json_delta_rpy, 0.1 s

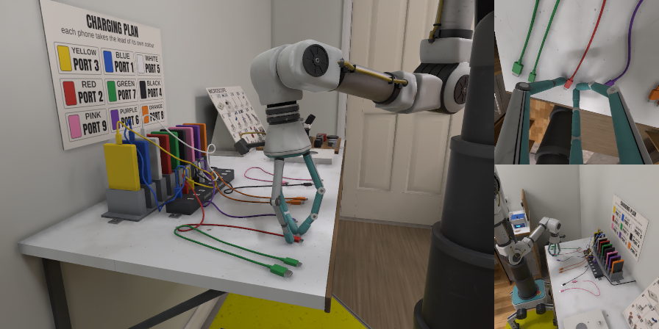R 298 2 14, -14 4 -99, -26 -97 0, 16, tips 0 -32 201, 5 2 199, -5 2 198. Base. Camera 214 562 286, 30 -92 -25, -95 -30 -2

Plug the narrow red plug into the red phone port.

{"arm": {"position": {"x": 0.3, "y": 1.1, "z": -0.2}, "grip": 0.08, "thumb": {"thumb_x": 0.0, "thumb_y": 1.7, "thumb_z": -1.6}}}
